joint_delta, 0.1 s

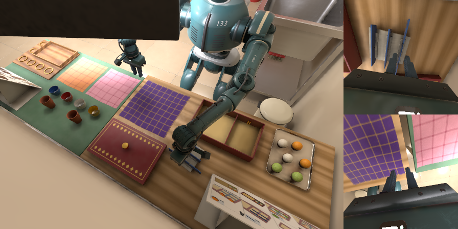R joints 89 65 -82 121 93 -96 56, 382 -265 122, 0 0 -100, 0 -100 0, 26. L joints 85 6 -79 27 78 -90 102, 649 162 62, 0 1 -100, 99 -15 0, 20. Torso joints 302. Base. Camera 860 268 785, -44 -31 -85, -51 86 -5

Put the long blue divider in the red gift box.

L485493501486494517494500
